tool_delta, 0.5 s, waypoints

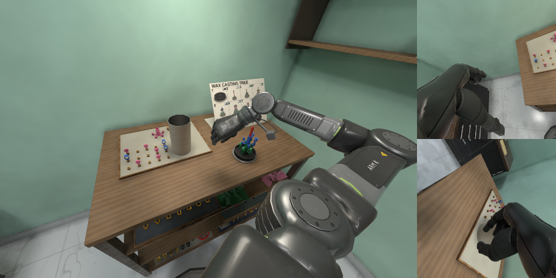R 66 372 431, -20 91 36, -89 -1 -46, 12, tips 15 28 124, 15 65 125, 6 44 74, -10 40 66, -21 39 60. L -283 20 90, 0 100 -1, 75 0 -66, 96, tips 15 12 123, 21 -106 124, 4 -106 125, -13 -107 122, -28 -104 102. Head -49 37. Camera 531, 4 64 77, 100 -6 0

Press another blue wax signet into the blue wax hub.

R430675560501524502501t500500500i500500499m500500500r500500500l500500500 L500500500
